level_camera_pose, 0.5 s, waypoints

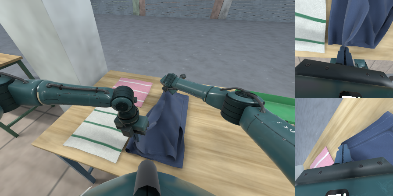R 137 471 623, 11 72 69, 66 46 -59, 2. L -41 436 242, 14 99 -4, 93 -15 -33, 3. Base. Head 0 42. Camera 1344, 0 67 74, 100 0 0
R534618406511572569566546441002 L490609311514599496593485467003 B500500500 E500500

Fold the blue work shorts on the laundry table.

R534620407510571570542561433003 L487615312520598495594479473005
